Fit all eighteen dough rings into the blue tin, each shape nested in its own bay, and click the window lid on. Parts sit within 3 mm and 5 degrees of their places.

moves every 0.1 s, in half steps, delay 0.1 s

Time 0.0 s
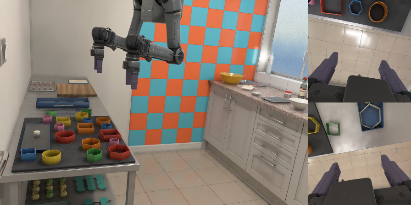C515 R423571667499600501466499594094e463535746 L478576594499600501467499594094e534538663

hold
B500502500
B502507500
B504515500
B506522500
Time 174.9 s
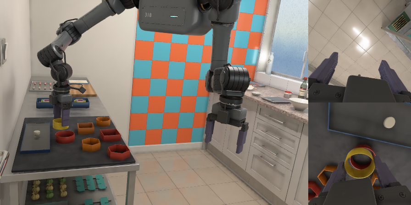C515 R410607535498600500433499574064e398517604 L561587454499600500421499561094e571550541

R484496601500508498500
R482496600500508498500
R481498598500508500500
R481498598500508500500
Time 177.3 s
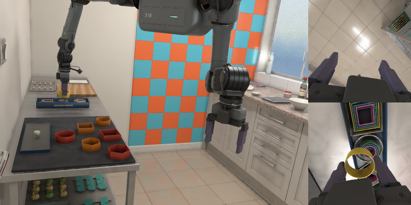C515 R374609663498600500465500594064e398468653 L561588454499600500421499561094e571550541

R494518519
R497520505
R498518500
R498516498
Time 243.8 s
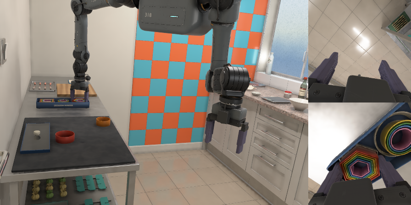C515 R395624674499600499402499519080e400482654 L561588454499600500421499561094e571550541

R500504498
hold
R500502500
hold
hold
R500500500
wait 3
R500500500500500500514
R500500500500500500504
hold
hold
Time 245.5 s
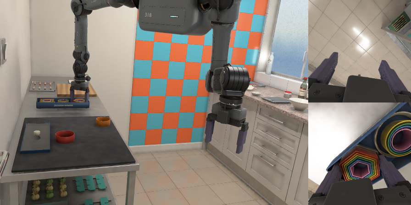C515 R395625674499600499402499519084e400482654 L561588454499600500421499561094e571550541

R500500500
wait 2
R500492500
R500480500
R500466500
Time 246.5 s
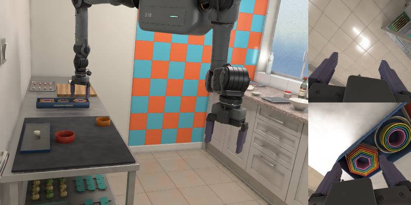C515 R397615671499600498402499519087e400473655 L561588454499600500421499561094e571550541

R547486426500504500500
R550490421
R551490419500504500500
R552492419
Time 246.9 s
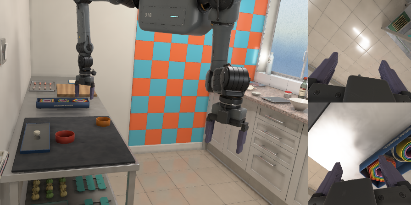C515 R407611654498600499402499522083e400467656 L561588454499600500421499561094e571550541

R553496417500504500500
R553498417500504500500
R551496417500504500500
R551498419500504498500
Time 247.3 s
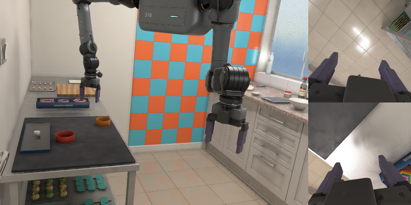C515 R419610636498600499403498525083e400469655 L561588454499600500421499561094e572550541

R551500419500504498500
R552502419500504500500
R551504419500504500500
R551506419500504500500
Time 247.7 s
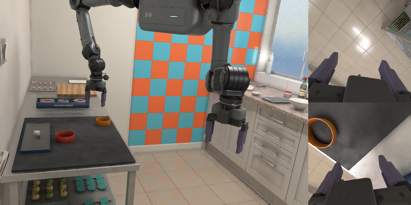C515 R431610618499600499404499528083e399477653 L561588454499600500421499561094e572550541

R549506419500504500500
R544510428500504500500e494562462
R536516440
R526520457500502500500
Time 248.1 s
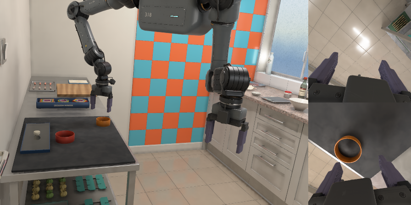C515 R441612601498600499405499531083e398491646 L561587454499600500421499561094e572550542

R521522472
R511520486
R503516497
R500510502
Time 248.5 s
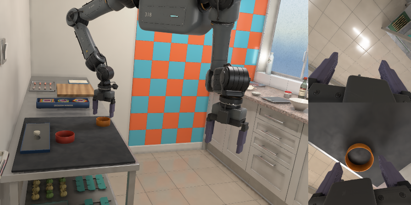C515 R444617596498600499405499532083e398500641 L561587454499600500421499561094e571550542

hold
hold
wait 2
R500504500
R502510500
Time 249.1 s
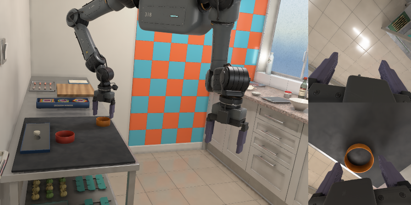C515 R444618596498600499405499532083e398501640 L561588454499600500421499561094e571550542

R504512499
R502510498
R498510500
R500512500
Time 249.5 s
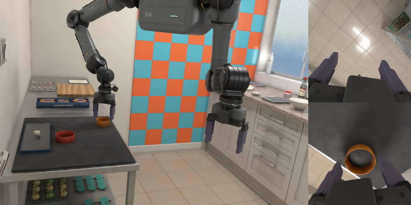C515 R445620596499600499405499532083e399502640 L561588454499600500421499561094e571550542

R502512500
R500510500
R500510500
R500510500
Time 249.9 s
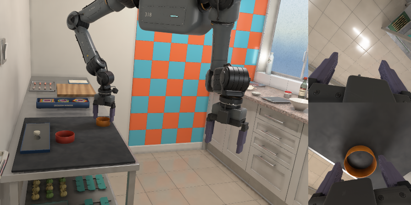C515 R445622596498600499405499532083e399504639 L561588454499600500421499561094e571550542

R500508500
hold
hold
hold
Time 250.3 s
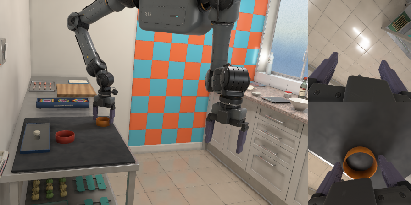C515 R445624596498600499405499532083e400505639 L561588454499600500421499561094e571550542

R500500500500500500497
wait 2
R500500500500500500497
R500500500500500500497
R500500500500500500497
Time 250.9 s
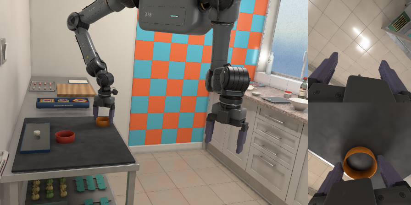C515 R445624596498600499405499532079e400505639 L561588454499600500421499561094e571550542

R500500500500500500497
R500500500500500500497
R500500500500500500497
R500500500500500500497
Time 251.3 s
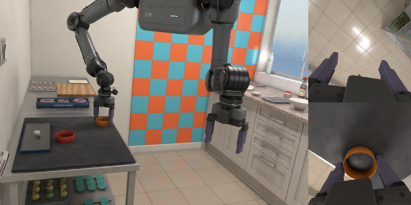C515 R445624596498600499405499532073e400505639 L561588454499600500421499561094e571550542

hold
R500500500500500500497
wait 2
R500490500
R500478500
R500466502
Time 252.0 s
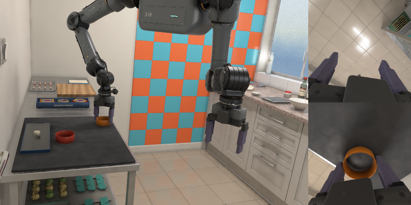C515 R445622596498600499405499532072e400504639 L561588454499600500421499561094e571550542

R499456504
R490454510
R476458523
R456466542
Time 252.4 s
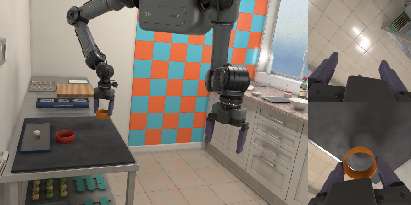C515 R443613598498600499405499532072e398498642 L561587453499600500421499561094e571550542

R441476557
R433482565
R430486569
R427490570
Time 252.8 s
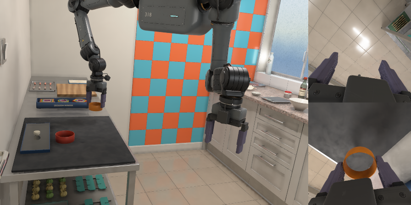C515 R430608610498600499405499532072e398482650 L561588454499600500421499561094e571550542

R427492570
R429492570
R431494571
R429496570
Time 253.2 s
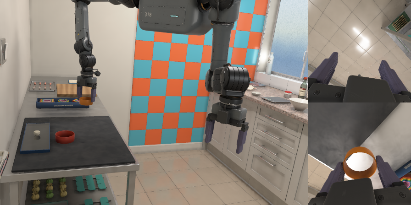C515 R414606626499600499405499532072e399468654 L561588454499600500421499561094e571550542

R428498568
R428500568
R429500570e507490508
R431502573500500502500
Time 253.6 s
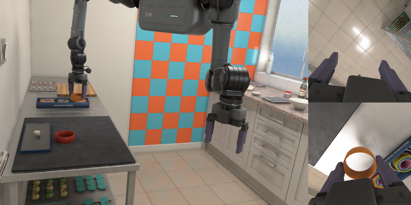C515 R398606641499600499405499532072e400462656 L561587454499600500421499561094e571550542

R431504573
R433508571
R432510567
R440512559
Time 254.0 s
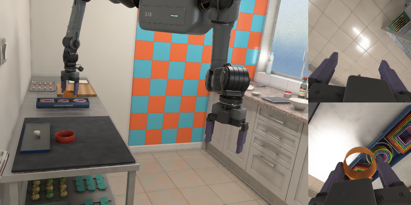C515 R383607657498600499405499532072e401463656 L561588454499600500421499561094e571549542

R450514549
R464516535
R476520523
R489522512
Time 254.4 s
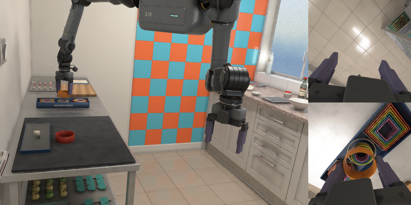C515 R373610667498600498405499532072e399469655 L561588454499600500421499561094e571549542

R495520503
R498518498
R500516498
R500510500
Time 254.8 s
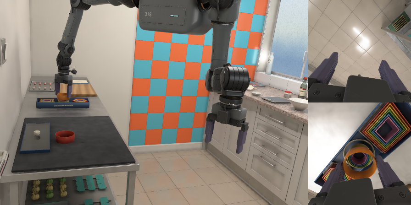C515 R372615667498600498405498532072e399474653 L561588454499600500421499561094e571549542

hold
hold
hold
R502502498
R502504498
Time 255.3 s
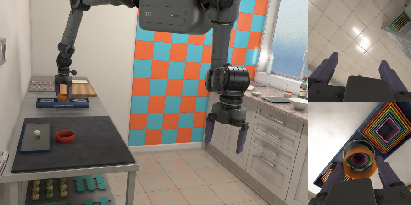C515 R371616668498600499405498532072e399476653 L561588454499600500421499561094e571549542

R502506498
R500506500
hold
hold
